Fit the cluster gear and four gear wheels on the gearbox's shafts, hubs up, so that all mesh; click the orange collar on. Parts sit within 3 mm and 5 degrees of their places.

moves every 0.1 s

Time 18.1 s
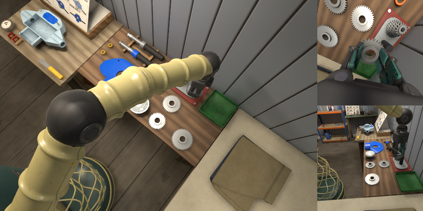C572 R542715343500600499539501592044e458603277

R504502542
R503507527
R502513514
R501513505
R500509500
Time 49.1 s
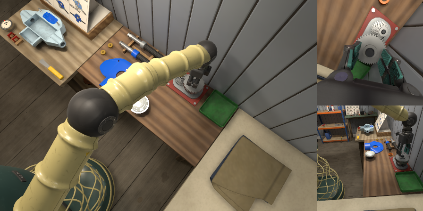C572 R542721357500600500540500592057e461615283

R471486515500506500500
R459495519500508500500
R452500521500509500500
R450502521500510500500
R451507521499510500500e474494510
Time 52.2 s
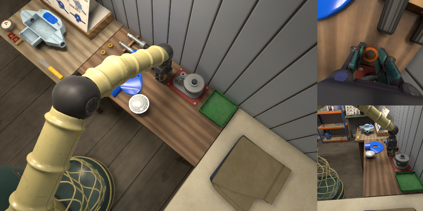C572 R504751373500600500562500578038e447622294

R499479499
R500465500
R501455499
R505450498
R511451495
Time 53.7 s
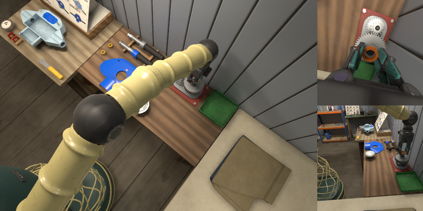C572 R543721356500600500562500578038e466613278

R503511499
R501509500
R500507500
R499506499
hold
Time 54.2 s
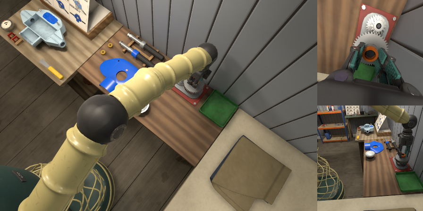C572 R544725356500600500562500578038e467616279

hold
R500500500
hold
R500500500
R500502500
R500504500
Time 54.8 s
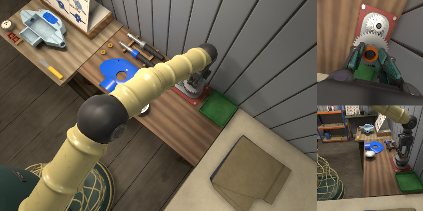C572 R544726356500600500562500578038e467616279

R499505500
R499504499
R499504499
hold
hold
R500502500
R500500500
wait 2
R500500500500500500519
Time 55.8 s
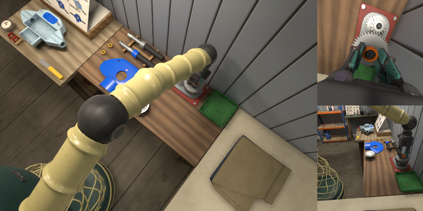C572 R544726356500600500562500578038e467616279

hold
hold
R499499500
R499493500
R499481499
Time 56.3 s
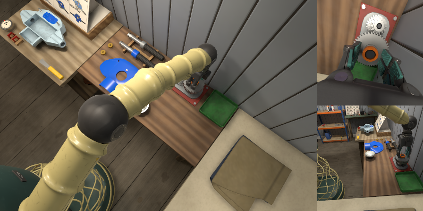C572 R544726356500600500562500578058e467616279

R496470497
R489461494
R480461488
R472466481
R471474478
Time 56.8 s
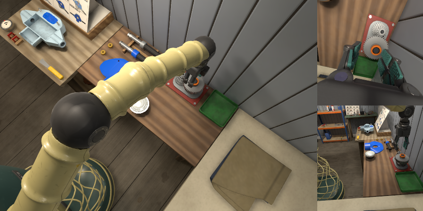C572 R536708351501600500562499578058e459599274

R477481483
R486490490
R495497496
hold
R500500500
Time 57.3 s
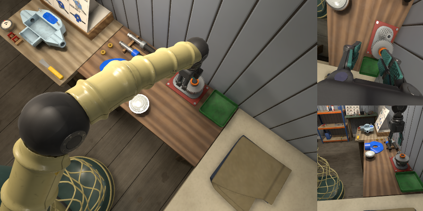C572 R530702346501600500562500578058e453590270

hold
hold
hold
hold
hold
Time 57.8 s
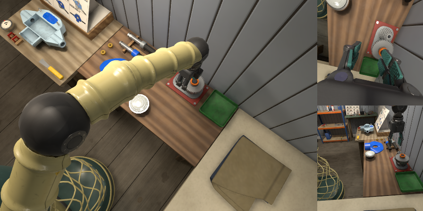C572 R530703346500600500562500578058e453590270

hold
hold
hold
hold
hold
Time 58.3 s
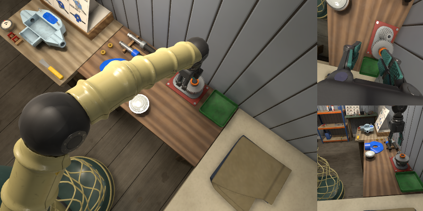C572 R530703346500600500562500578058e453590270

done
